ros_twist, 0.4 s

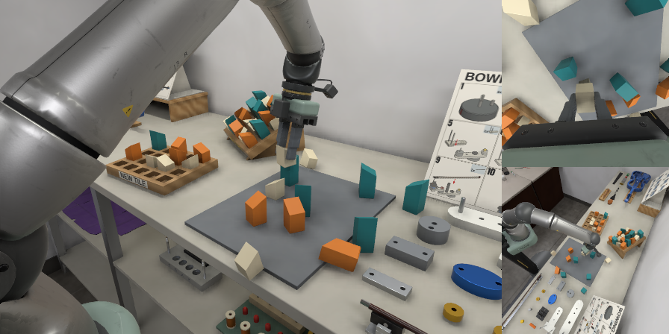R 394 -472 114, -4 22 -97, -99 -13 1, 31. Base. Camera -256 -128 406, 85 -34 -41, -38 -92 -4

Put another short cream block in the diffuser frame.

twist: {linear: {x: 0.200, y: 0.118, z: 0.060}, angular: {x: -0.06, y: 0.00, z: -0.66}}
gripper: {position: 0.021}
cmd_vel: {linear: {x: 0.000, y: 0.000}, angular: {z: 0.000}}
